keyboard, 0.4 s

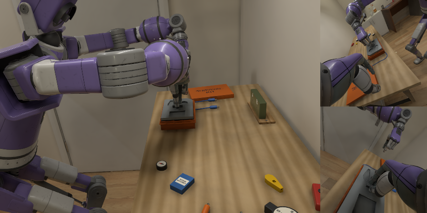R 18 391 887, -5 100 5, 16 -4 99, 4, tips 15 34 124, 23 52 125, 7 53 125, -11 43 56. L 51 359 1141, 0 100 0, -5 0 100, 22, tips 16 -21 125, 15 -72 126, 7 -43 74, -10 -40 66. Base. Camera 451, -5 41 91, 99 11 0

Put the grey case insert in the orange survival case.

R> f2 x4
